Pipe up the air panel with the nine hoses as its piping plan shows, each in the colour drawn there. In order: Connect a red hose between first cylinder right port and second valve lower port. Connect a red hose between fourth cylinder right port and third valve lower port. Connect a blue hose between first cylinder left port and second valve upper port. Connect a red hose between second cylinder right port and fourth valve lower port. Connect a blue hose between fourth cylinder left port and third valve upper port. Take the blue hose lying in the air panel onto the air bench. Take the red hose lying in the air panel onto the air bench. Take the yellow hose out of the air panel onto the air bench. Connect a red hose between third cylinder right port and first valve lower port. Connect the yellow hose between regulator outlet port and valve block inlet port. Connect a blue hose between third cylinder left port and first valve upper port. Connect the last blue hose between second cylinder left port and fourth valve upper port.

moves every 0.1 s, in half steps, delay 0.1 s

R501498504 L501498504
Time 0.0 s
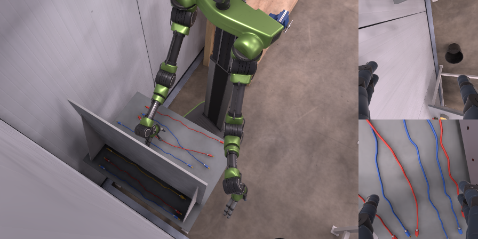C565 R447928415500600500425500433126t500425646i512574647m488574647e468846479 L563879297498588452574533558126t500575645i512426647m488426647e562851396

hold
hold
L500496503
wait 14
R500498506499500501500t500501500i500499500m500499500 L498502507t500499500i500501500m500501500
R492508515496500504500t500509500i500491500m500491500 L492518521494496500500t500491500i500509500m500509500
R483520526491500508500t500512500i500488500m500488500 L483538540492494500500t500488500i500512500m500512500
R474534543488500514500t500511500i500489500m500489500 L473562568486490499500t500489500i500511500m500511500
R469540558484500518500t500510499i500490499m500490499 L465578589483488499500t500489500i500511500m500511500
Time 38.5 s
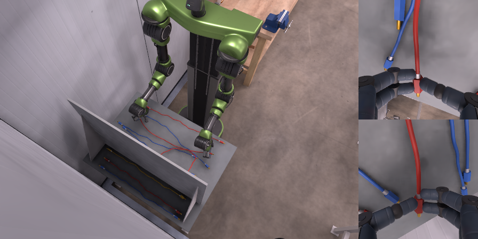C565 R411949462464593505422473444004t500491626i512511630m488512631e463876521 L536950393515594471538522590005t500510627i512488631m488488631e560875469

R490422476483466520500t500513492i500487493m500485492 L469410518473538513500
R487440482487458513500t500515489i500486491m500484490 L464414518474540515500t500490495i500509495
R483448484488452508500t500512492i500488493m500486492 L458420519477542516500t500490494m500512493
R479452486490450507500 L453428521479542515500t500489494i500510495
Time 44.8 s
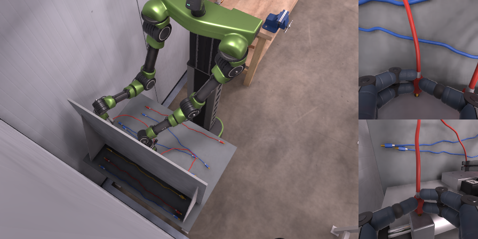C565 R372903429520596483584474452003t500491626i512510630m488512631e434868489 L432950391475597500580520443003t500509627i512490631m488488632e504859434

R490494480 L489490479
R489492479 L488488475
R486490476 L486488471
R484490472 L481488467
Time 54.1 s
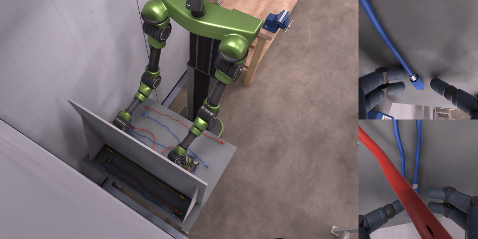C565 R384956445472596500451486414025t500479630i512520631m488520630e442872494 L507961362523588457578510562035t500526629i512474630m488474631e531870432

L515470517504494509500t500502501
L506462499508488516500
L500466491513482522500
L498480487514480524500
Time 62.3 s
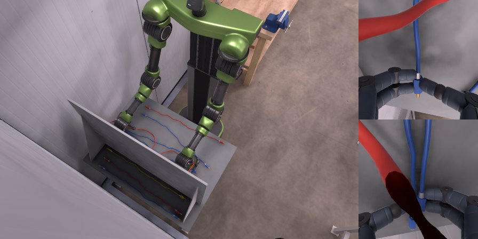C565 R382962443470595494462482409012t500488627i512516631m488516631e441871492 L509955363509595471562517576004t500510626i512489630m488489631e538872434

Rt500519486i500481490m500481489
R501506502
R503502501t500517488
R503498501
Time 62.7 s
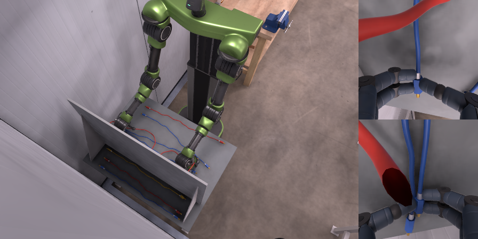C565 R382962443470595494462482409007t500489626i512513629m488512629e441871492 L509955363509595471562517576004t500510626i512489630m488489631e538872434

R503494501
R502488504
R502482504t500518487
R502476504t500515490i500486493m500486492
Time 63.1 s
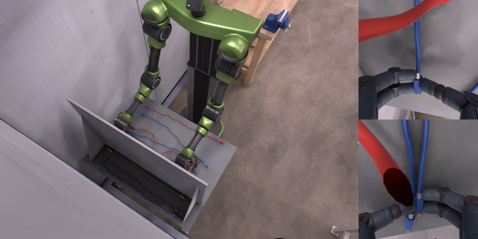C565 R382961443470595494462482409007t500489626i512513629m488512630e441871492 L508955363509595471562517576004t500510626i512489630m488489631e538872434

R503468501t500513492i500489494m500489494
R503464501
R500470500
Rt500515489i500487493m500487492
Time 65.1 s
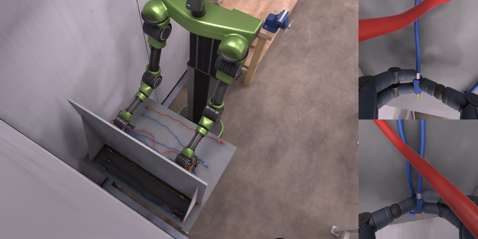C565 R382956443470595494462482409007t500488627i512512629m488512630e443872495 L508955363509595471562517576004t500510626i512489630m488489631e538872434

R501526502
R501522502
R501516502
hold
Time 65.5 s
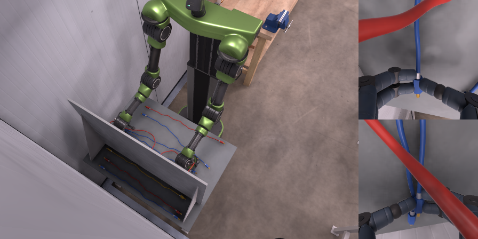C565 R382960443471596495461483410007t500488627i512512629m488512630e442871493 L508955363509595471562517576004t500510626i512489630m488489631e538872434

hold
hold
hold
R501500502t500516488i500486492m500486492
Rt500505496i500496497m500497497
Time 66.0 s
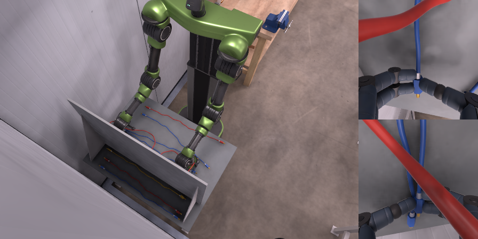C565 R382961443471596494461483410007t500488627i512512629m488512630e441871493 L509955363509595471562517576004t500510626i512489630m488489631e538872434

Rt500490501i500509500m500509500
Rt500485503i500513501m500514501
Rt500483503i500515502m500515502
Rt500491502i500509501m500509501
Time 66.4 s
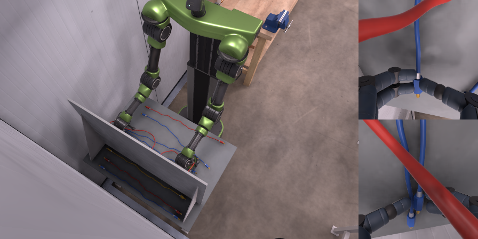C565 R382961443471596494461483410026t500478629i512521630m488521630e441871492 L508955363509595471562517576004t500510626i512489630m488489631e538872434

Rt500495501i500503500m500503500
Rt500497501
hold
R504502503t500497501
hold
R504500503
R500494504502496504500t500497502
R495484507504492509500
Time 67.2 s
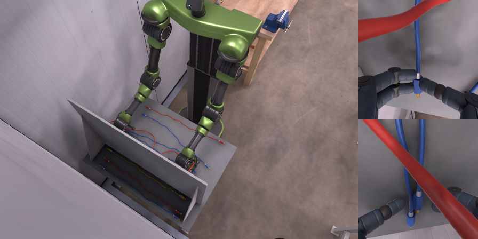C565 R382961443471596495461483410036t500473629i512526630m488526631e441871492 L509955363509595471562517576004t500510626i512489630m488489631e538872434

R484476517510486515500
R468474529514480524500t500501500
R452478542518478527500t500502499
R438484551519478529500
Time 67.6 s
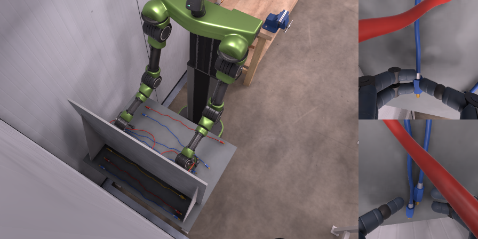C565 R380958445465594497468485407039t500471631i512526630m488526631e443872494 L508955363509595471562517576004t500510626i512489630m488489631e538872434

R436492552516482523500
R444498548510488515500
R459500534
R477500521
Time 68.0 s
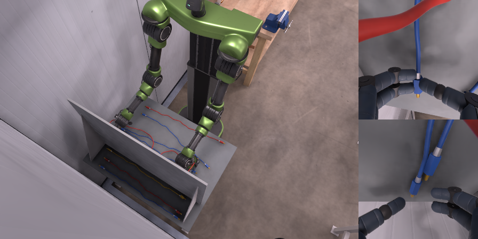C565 R370956453454589500479489403037t500473630i512526630m488526631e444873497 L509955363509595471562517576004t500510626i512489630m488489631e538872434

hold
hold
hold
R501498502
hold
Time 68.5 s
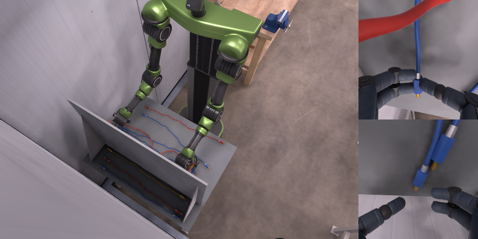C565 R366956455452588500481490402037t500473630i512526630m488526631e443873497 L508955363509595471562517576004t500510626i512489630m488489631e538872434

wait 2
R504508500
R509518500
R509526500
R508524503
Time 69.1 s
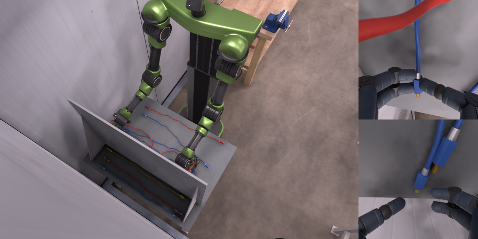C565 R367958455452588500481490402037t500473630i512526630m488526631e443873497 L508955363509595471562517576004t500510626i512489630m488489631e538872434

R516518519
R526510538
R537506556
R541502564
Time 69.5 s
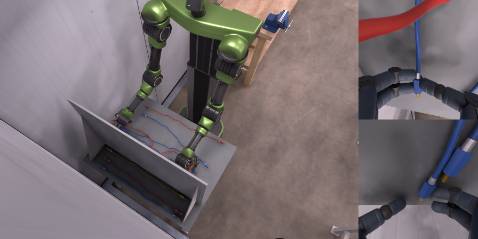C565 R369961458452588500481490402035t500474629i512526630m488526631e444873498 L508955363509595471562517576004t500510626i512489630m488489631e538872434

R543502568t500498501
R540500563
R531484531498502496500t500497501
R521468492494506492500
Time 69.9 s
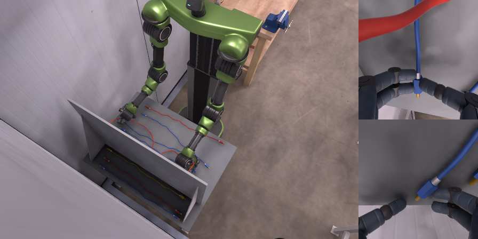C565 R376961468452588500481490402035t500474629i512526630m488526631e452875507 L509955363509595471562517576004t500510626i512489630m488489631e538872434

R514462439490510485500t500498501
R514468402488514479500t500501500
R515480383488514475500t500501500
R517492386488514477500
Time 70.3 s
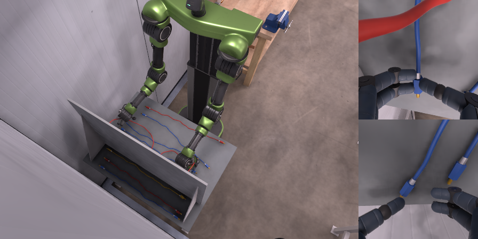C565 R379956456461592498473486405037t500473630i512526630m488526631e449874503 L508955363509595471562517576004t500510626i512489630m488489631e538872434

R516496407489512479500
R517498431491510482500
R511498459
R508498480
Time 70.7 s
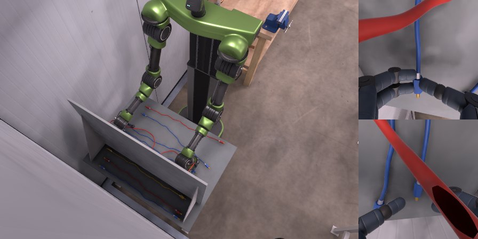C565 R381956443470595496466485407037t500473630i512526630m488526631e443872495 L508955363509595471562517576004t500510626i512489630m488489631e538872434

hold
hold
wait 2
R501504502t500505500i500495500m500495500
R502510504
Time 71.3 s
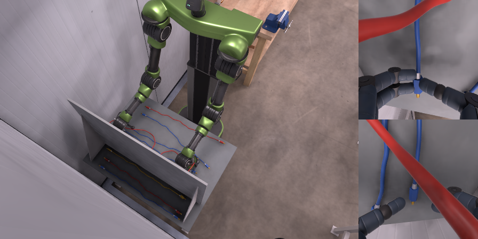C565 R382956442471596495466485407036t500473630i512526630m488526631e442871493 L508955363509595471562517576004t500510626i512489630m488489631e538872434

R502514504502502499500t500505500m500495500
R502516504t500502499i500499500m500498500
R501518502t500507496i500495498m500495498
R501520502t500502499i500499500m500499500
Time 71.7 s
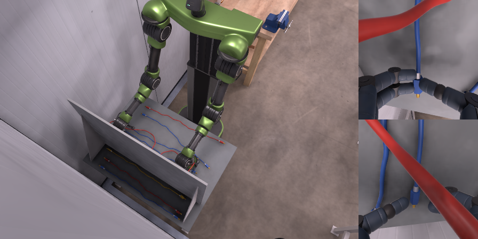C565 R382958442472596496465485408026t500478629i512522630m488521631e441871492 L509955363509595471562517576004t500510626i512489630m488489631e538872434

R501518502t500505498i500496499m500496499
R501516502t500497502i500501501m500501501
hold
Rt500497502i500501501
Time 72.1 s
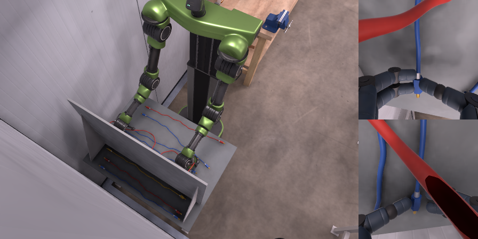C565 R381961442472596496465486408021t500481628i512519630m488519630e440870491 L508955363509595471562517576004t500510626i512489630m488489631e538872434

hold
Rt500498502
hold
Rt500497502
Rt500502502i500496500m500496500
R504504503t500504501i500495500m500495500
R503508501i500495500m500495500
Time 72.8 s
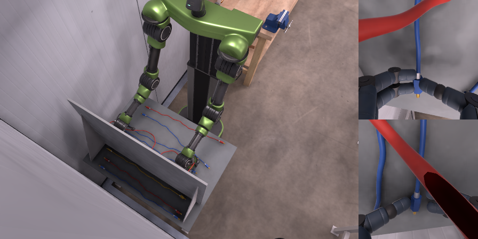C565 R382961442472596496465486408018t500483629i512517631m488517631e440870490 L509955363509595471562517576004t500510626i512489630m488489631e538872434

R501510502t500504500i500495500m500495500
R500510500t500504501i500495500m500495500
R500510500i500495500m500495500
Rt500497502i500501500m500495500
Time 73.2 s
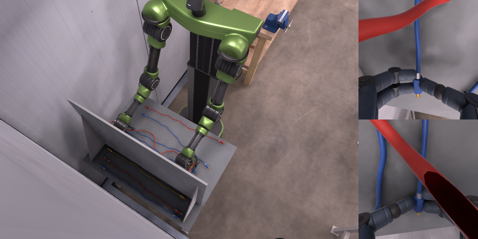C565 R382962442472596496465486408009t500488628i512513630m488513631e440870490 L509955363509595471562517576004t500510626i512489630m488489631e538872434

Rt500502499i500497498m500497498
Rt500503499i500496499m500496498
R502506504t500504499
R504504503i500495499m500496498
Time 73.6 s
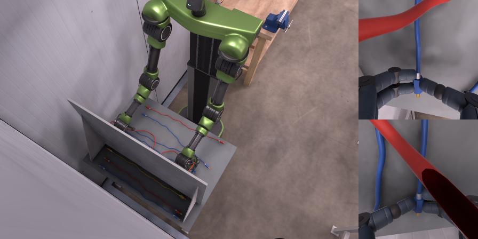C565 R381962442472596496465486408008t500488627i512513630m488512631e439870490 L509955363509595471562517576004t500510626i512489630m488489631e538872434

R504500503
R502498504t500505498i500495498m500495497
R502494504
R501488502
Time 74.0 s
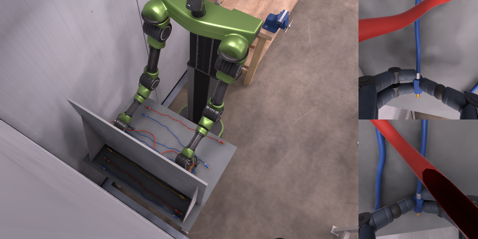C565 R382962442472596496465486408007t500488627i512513630m488512631e440870490 L508955363509595471562517576004t500510626i512489630m488489631e538872434

R503482501t500506497i500494497m500494496
R503476501t500507497
R503468501t500507496i500493497m500493496
R501464502
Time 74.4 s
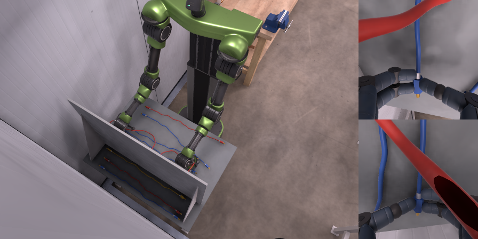C565 R382959442472596496465486408007t500489627i512512630m488512631e441871491 L508955363509595471562517576004t500510626i512489630m488489631e538872434

R501470502t500508496m500492496
Ri500492496
Rt500509495m500491495
Rt500509495i500491495
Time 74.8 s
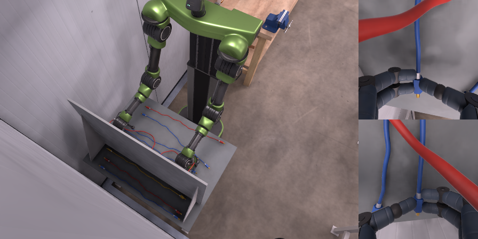C565 R382955442471596496465485408006t500489627i512512630m488512631e442871493 L508955363509595471562517576003t500510626i512489630m488489631e538872434

Ri500490495m500490494
Rt500510494
R504496507m500489494 L505498506
R522494531t500511493i500489494 L521496534
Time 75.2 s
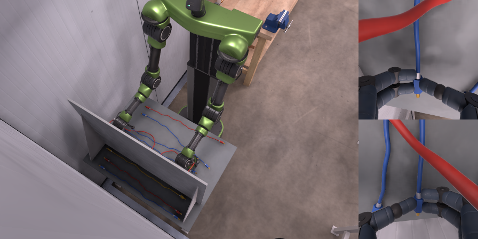C565 R382955442471596496465485408005t500490627i512512631m488512631e442871493 L508955363509595471562517576003t500510626i512489630m488489631e538872434

R541492560 L539492565499500503500
R558490585t500511493i500488493m500488492 L554490594
R566488597 L562486606497500504500
R570486599 L563486609496500502500
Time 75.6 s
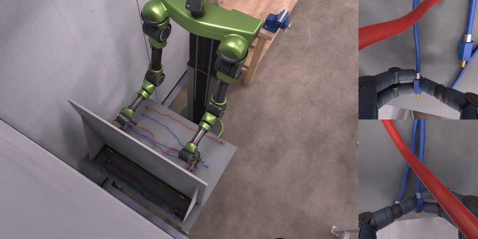C565 R388954451472596496465486408005t500490626i512512630m488512631e448874501 L514954373508595471562518576003t500510626i512489630m488489631e544875443

R569488598t500512492i500487493m500487492 L562488607496500502500
R568488596 L562490606
R568490596t500513491i500487492m500486491 L562490606498502501500
R566488597 L562490606496502502500
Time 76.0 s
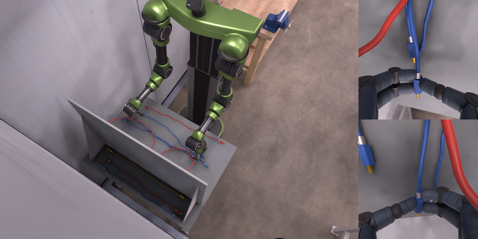C565 R398952466472596496465485408005t500490626i512511631m488512631e460876516 L524952390507595469562520576003t500510626i512489630m488489631e556876460

R564484593 L558486603497502504500
R554464567496494500500t500514490i500486491m500485490 L539470579496508504500
R539440534490486503500 L517452547496518504500
R530412503482474504500t500515490i500485491m500484490 L496430520495528507500
